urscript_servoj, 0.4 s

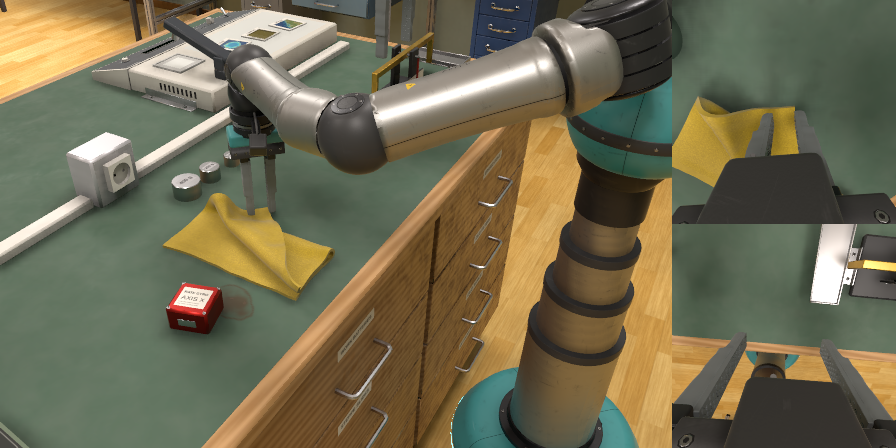R joints 100 26 -84 99 -79 99 -106, 388 -36 225, 0 0 -100, 0 -100 0, 80. L joints 66 40 -71 75 71 -88 -12, 486 223 19, 0 0 -100, -70 -72 0, 22. Torso joints 260. Camera -73 922 602, 42 -70 -57, -86 -51 0
servoj([1.7516, 0.4566, -1.4584, 1.7248, -1.3782, 1.7337, -1.8483]) # right
rq_move(0) # right
servoj([1.1539, 0.6913, -1.2335, 1.3062, 1.2472, -1.5443, -0.2039]) # left
rq_move(185) # left
set_torso([0.260])

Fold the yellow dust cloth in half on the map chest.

servoj([1.7515, 0.4563, -1.4585, 1.7239, -1.3783, 1.7339, -1.8489]) # right
servoj([1.1485, 0.6883, -1.2335, 1.2986, 1.2426, -1.5372, -0.2084]) # left
